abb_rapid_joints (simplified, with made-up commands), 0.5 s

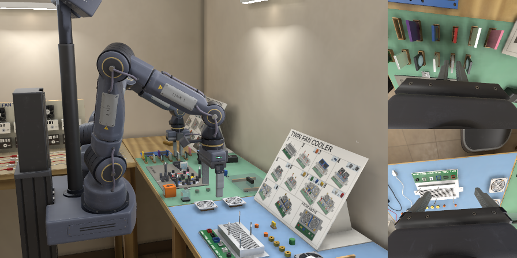R joints -14 6 -35 108 -18 61 -13, 360 -369 161, 0 0 -100, 0 100 0, 110. L joints 39 38 16 80 -34 58 -100, 488 462 35, 0 1 -100, 100 0 0, 18. Torso joints 470. Base. Camera -68 -1518 605, 30 93 -21, 95 -31 0
T_ROB_R: MoveAbsJ [-13.6,5.8,-34.6,108.4,-17.8,60.7,-12.7], v10, fine, tool0;
T_ROB_R: g_MoveTo 110.0;
T_ROB_L: MoveAbsJ [38.6,38.3,16.2,79.7,-33.8,57.9,-99.6], v10, fine, tool0;
T_ROB_L: g_MoveTo 17.7;
Set_torso [469.7];
Set_base [0.0,0.0,0.0];

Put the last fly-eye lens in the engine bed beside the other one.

T_ROB_L: MoveAbsJ [38.6,38.6,16.1,79.6,-33.8,57.8,-99.6], v10, fine, tool0;
T_ROB_L: g_MoveTo 1.3;
Set_base [0.1,0.1,0.0];
